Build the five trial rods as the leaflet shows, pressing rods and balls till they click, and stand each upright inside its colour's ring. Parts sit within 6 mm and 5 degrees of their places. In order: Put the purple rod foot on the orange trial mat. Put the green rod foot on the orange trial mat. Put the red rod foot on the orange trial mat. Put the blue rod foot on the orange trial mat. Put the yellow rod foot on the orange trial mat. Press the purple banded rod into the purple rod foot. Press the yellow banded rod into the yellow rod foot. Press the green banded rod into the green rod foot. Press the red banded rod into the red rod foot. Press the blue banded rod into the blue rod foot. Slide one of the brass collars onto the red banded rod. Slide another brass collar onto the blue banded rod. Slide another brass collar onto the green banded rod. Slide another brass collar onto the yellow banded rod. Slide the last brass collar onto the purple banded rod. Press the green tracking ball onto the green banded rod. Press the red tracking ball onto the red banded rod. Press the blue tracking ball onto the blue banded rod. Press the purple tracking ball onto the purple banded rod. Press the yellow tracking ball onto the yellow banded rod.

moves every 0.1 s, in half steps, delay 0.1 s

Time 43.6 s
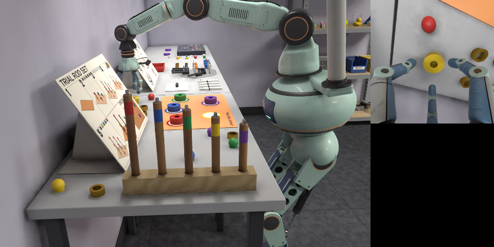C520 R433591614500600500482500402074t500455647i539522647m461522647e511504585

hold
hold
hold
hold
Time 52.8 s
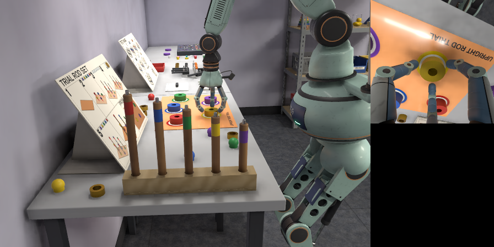C520 R520596557499600500482500402061t500462646i533519646m467519646e555456548

R506444443t500502500i497498500m503498500
R509436429500498500500t500508497i488493496m511493496
R512434421500496500500t500502500i496498499m503498499
R511434419499492497500t500510498i488493496m512493496
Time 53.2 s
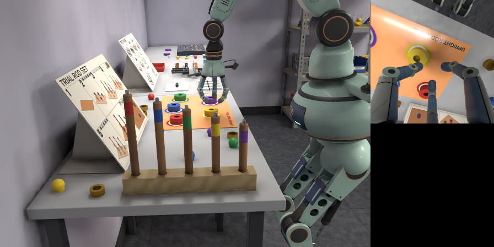C520 R521583544499600501483500401037t500472645i522513645m478513644e565448541

R509436418499490497500t500499501i500500501m500500501
R508436415498490499500t500507498i490495497m510495497
R508438414498490499500t500496502i507504503m494504503
R508440414498488499500m493504503
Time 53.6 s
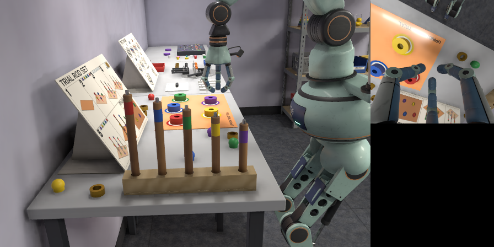C520 R523569526499600501490501401024t500477644i516509643m484509643e577440533

R506442413498488499500
R505442410498488499500
R505444410499488497500
R506448408499486497500
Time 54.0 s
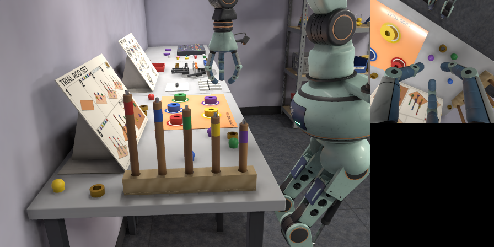C520 R525558509499600501497501400039t500472647i524514646m476514646e586437529

R504452408498486499500
R502452407498486499500
R503456405498486499500
R504460401498486499500
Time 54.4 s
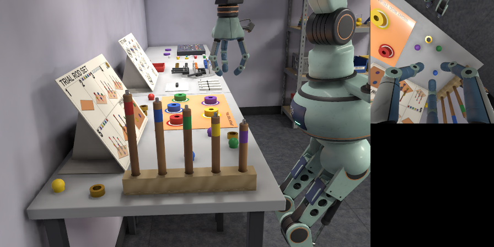C520 R526547490499600501507501400040t500472647i524514647m476514647e589436526

R502464401498486499500
R501468398498486499500
R501478398498488499500
R500484396498488499500
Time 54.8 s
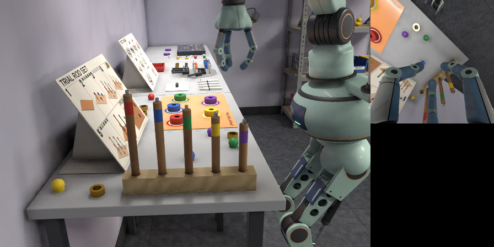C520 R526538465499600501519501402040t500472647i524514647m476514647e586438518

R501496398498488499500
R501508398498488499500
R500524400498490499500
R501540404498490499500
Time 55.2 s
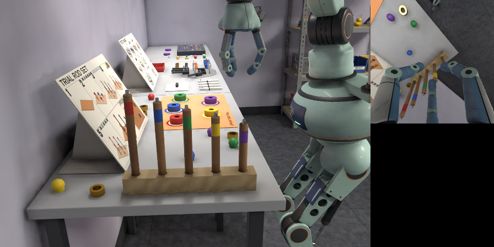C520 R527537445499600501527501404040t500472647i524514647m476514647e581444506

R502560420500490500500
R503570439499492502500
R502566465497496501500
R500550487
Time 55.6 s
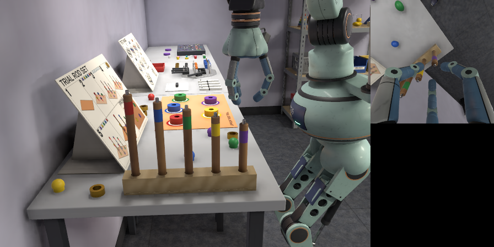C520 R527551426500600501534501406040t500472647i524514647m476514647e575454492

R500526500
hold
R500500500
hold
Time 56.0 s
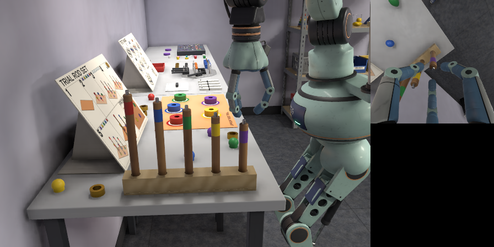C520 R527556426500600500533500406040t500472647i524514647m476514647e574456489

hold
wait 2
R499518496
R496536492
R496552494
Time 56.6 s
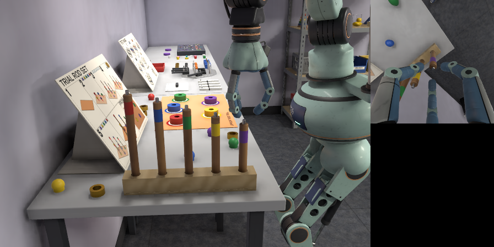C520 R527557425500600500533500406040t500472647i524514647m476514647e573457489

R498560499t500505500i496498500m504498500
R500560500
R500552500t500505500i496498500m504497500
R500540500t500503499i496497499m504497499
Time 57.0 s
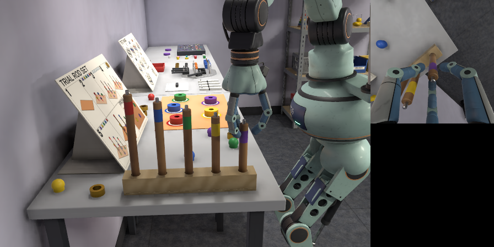C520 R527569425500600500534500406034t500476647i522513647m478513647e570462485

R502530501t500510496i488493494m512493494
R500514500t500503499i496498498m504498498
Rt500497502i502502502m497502502
Ri505503503
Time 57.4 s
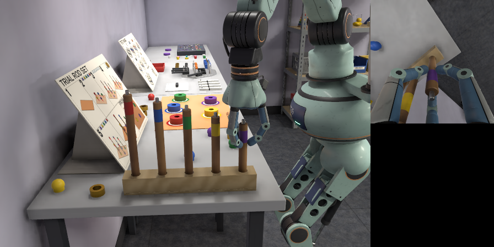C520 R527576425500600500534500406018t500483644i514508644m486508644e569465483

Rt500502501i500500502m500500502
Rt500505500i497498501m503498501
Rt500506500m505498500
Rt500505500i495497500m505497500
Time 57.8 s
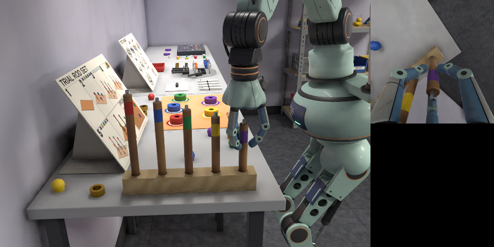C520 R527576425500600500534500406022t500482647i517510647m483510647e569465483

Rt500505500i495497500m505497500
Rt500505497i493495496m507496496
Rt500515491i480488487m520489487
Rt500524484i470483476m530483476
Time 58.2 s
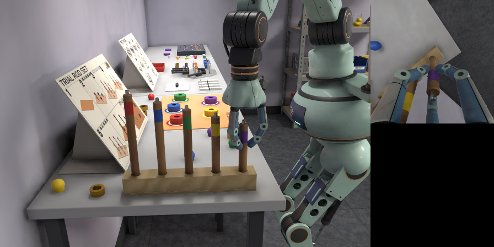C520 R527576425500600500534500406016t500485647i515509648m486508648e569465483

Rt500526483i468482473m531482474
Rt500525484i468482474
hold
hold
